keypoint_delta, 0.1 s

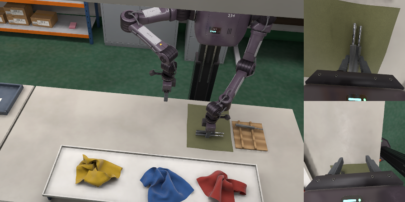R 116 1127 1139, 0 100 0, 9 0 100, 70. L 362 1307 1009, 0 100 0, -7 0 -100, 32. Base. Camera 2130, 2 72 69, 100 -3 0

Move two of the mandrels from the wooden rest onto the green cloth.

R500500500 L501504500502500531498500468 B500500500
